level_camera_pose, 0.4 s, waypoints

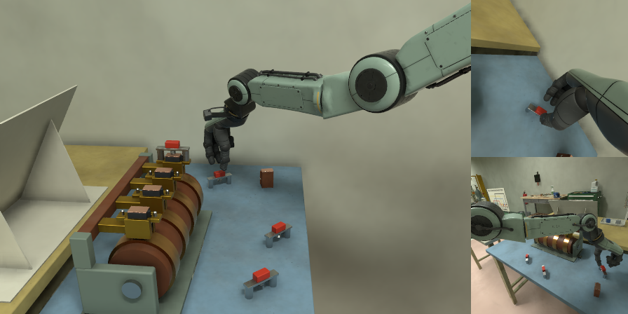R -49 457 1075, 0 100 0, -45 0 89, 30, tips 19 31 149, 31 81 150, 8 80 150, -13 49 80. Base. Camera 1332, 0 38 92, 100 1 0
R488614519500600500455500589030t500500500i500500500m500500500r500500500 B500500500

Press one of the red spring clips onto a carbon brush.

R488616519500600500455500589030i500499500
